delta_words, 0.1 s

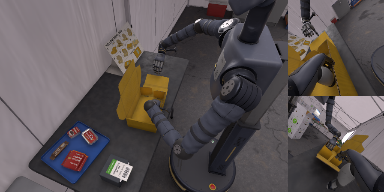R 97 898 1079, -13 86 -50, -23 -51 -83, 85, tips 15 -3 124, 21 96 126, 3 97 126, -13 98 122, -28 98 105. L 58 981 758, 1 100 6, -27 6 -96, 16, tips 16 -32 124, 21 -62 125, 4 -63 125, -12 -63 121, -27 -65 110. Base. Camera 1759, -2 73 68, 100 3 0

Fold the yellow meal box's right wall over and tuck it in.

R left 1 tipaway 0 open 1t500500500i500500500m500501500r500500500 L right 1 down 8 tipaway 0 open 2t498502501m500500500r500500500l500499500 B500500500
